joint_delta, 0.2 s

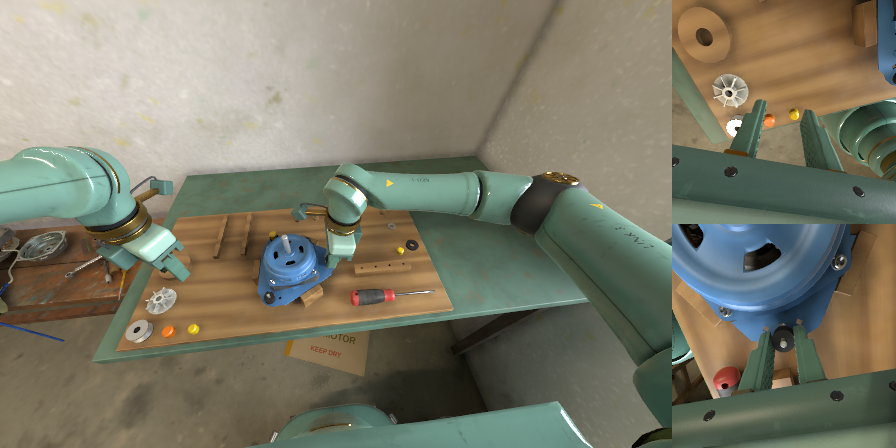R joints 84 24 -89 101 -130 93 -40, 452 -29 66, -1 18 -98, 100 0 -1, 21. L joints 114 63 -110 124 121 -97 60, 408 274 147, 0 0 -100, -49 -87 0, 36. Torso joints 290. Base. Camera 163 -9 522, 65 -7 -75, -11 -99 0

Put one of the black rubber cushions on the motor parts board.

R524502509511516520498479 L500500500501500500501500 B500500500
